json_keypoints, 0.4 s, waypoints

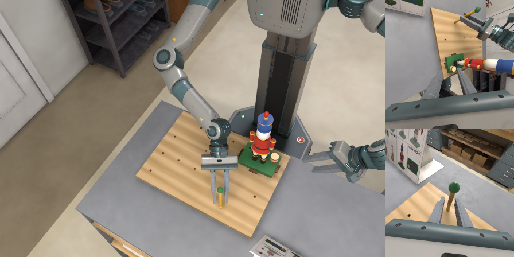R 759 87 934, 61 35 -71, 50 -86 0, 31. L 537 323 1042, 0 -64 -77, 0 -77 64, 45. Base. Camera 1194 330 2101, -46 -34 -82, -51 86 -7
{"right": {"points": [685.7, 45.2, 1018.8, 746.2, 109.4, 933.4, 771.8, 65.3, 933.7]}, "left": {"points": [536.9, 400.2, 1133.8, 537.2, 297.9, 1063.0, 537.0, 347.9, 1020.9]}, "base": [0.0, 0.0, 0.000]}

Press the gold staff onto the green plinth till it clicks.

{"right": {"points": [687.7, 46.3, 1018.3, 748.2, 110.6, 933.2, 773.9, 66.5, 933.4]}, "left": {"points": [537.0, 400.2, 1134.4, 537.3, 297.9, 1063.6, 537.1, 348.0, 1021.5]}, "base": [-0.1, -0.1, 0.000]}
